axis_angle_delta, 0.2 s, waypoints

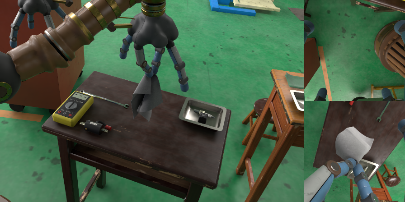R 707 -262 999, 11 0 -99, 98 17 10, 0, tips 0 -9 181, 115 0 177, 0 8 183, -115 0 177. L 587 216 921, 0 0 -100, 0 -100 0, 195, tips 0 110 179, 110 0 179, 0 -110 179, -110 0 179. Camera 212 -771 1460, 55 55 -63, 76 -65 10

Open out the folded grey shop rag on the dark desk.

right position: 0.0 0.0 0.0; thumb: 0.0 1.7 -1.0; index: 0.0 0.0 0.0; middle: 0.0 -2.6 -1.5; ring: -0.1 0.0 0.0
left position: 0.0 0.0 0.0; rotation: -0.22 -0.86 0.46 0.1
